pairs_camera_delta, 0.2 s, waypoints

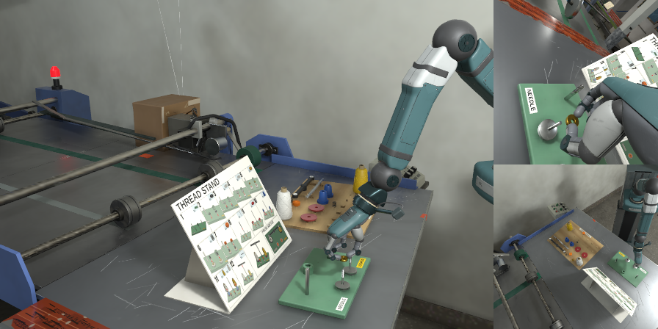R 244 241 1331, 2 94 33, -97 10 -22, 6, tips 18 31 106, 18 61 108, 7 44 63. Base. Camera 757, -2 -95 -32

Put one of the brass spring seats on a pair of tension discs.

position x=-1 y=+20 z=-1 rotation rx=-0.3 ry=-0.2 rz=+0.4 grip=-6 thumb thumb_x=+0 thumb_y=+3 thumb_z=-2 index index_x=+1 index_y=-5 index_z=-3 middle middle_x=+0 middle_y=+0 middle_z=+0
